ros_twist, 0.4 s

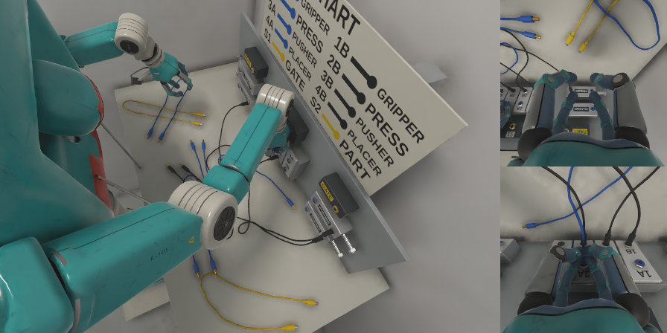R 511 -15 132, 16 0 -99, 70 71 11, 6, tips 0 -7 121, 8 0 122, 0 13 124, -13 0 124. L 330 280 162, 43 -1 -90, -64 70 -31, 31, tips 0 22 123, 22 0 123, 0 -22 123, -22 0 123. Base. Camera 237 -331 764, 26 40 -88, 91 -40 9

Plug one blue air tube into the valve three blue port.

right_twist: {linear: {x: -0.003, y: 0.000, z: -0.001}, angular: {x: 0.00, y: 0.00, z: 0.00}}
right_gripper: {position: 0.000}
right_thumb: {thumb_x: 0.000, thumb_y: 0.000, thumb_z: 0.000}
right_index: {index_x: 0.000, index_y: 0.000, index_z: 0.000}
right_middle: {middle_x: 0.000, middle_y: 0.000, middle_z: 0.000}
right_ring: {ring_x: 0.000, ring_y: 0.000, ring_z: 0.000}
left_twist: {linear: {x: 0.000, y: 0.000, z: 0.000}, angular: {x: 0.00, y: 0.00, z: 0.00}}
left_gripper: {position: 0.031}
left_thumb: {thumb_x: 0.000, thumb_y: 0.000, thumb_z: 0.000}
left_index: {index_x: 0.000, index_y: 0.000, index_z: 0.000}
left_middle: {middle_x: 0.000, middle_y: 0.000, middle_z: 0.000}
left_ring: {ring_x: 0.000, ring_y: 0.000, ring_z: 0.000}
cmd_vel: {linear: {x: 0.000, y: 0.000}, angular: {z: 0.000}}
